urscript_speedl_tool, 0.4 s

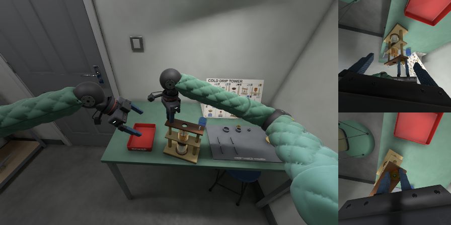R 6 437 478, 0 100 0, -40 0 92, 25. L -127 385 399, 64 75 17, -9 -15 99, 109. Base. Camera 689, 0 64 77, 100 0 0

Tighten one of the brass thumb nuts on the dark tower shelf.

speedl(in_tool([-0.001, 0.002, 0.002, 0.00, 0.00, 0.01]), a=5) # right
rq_move(165) # right
speedl(in_tool([-0.001, -0.001, 0.000, 0.00, 0.00, 0.00]), a=5) # left
rq_move(2) # left
set_base([0.000, 0.000, 0.000])
